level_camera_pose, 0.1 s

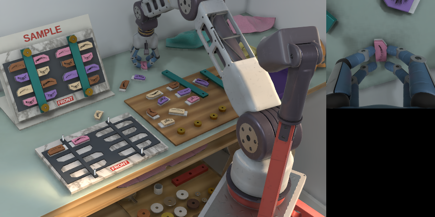R -22 1030 1720, -3 97 24, -99 0 -11, 20, tips 18 -17 146, 18 19 146, -18 16 145, -18 -16 145. Base. Camera 1051, 3 59 81, 100 -5 0
R495758680497597524401500489020t500500500i500500500m500500500r500500500 B500500500

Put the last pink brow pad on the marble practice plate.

R494754679498597524400500493005t500508497i500489496m500493498r500508498
